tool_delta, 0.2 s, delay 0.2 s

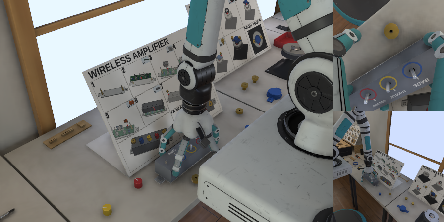R 70 666 732, 0 100 -1, -74 1 67, 139, tips 0 -79 147, 81 -14 145, 54 55 146, -52 55 147, -82 -15 145. Base. Camera 1505, 0 58 81, 100 0 0

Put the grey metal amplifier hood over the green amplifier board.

R500500487500500498485t500500500i500504499m498488500r501498500l503505500 B500500500
